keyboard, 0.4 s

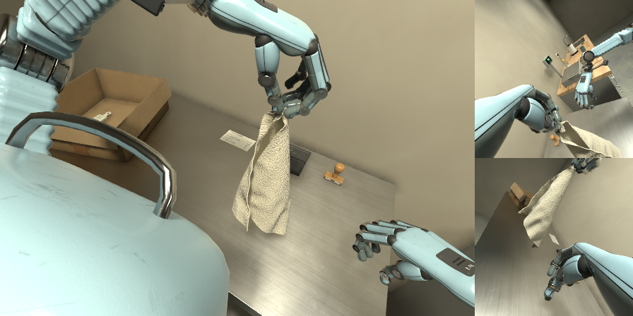R 302 417 174, -2 100 3, -41 -4 91, 30, tips 16 65 127, 25 112 127, 7 112 127, -11 113 122, -28 116 106. L 83 165 299, 4 100 3, -100 3 5, 0, tips 16 -83 124, 24 -98 126, 6 -99 126, -11 -96 122, -27 -100 106. Camera 1462, 6 68 73, 100 -9 0

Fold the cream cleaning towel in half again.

R> d1 L> f58 w48
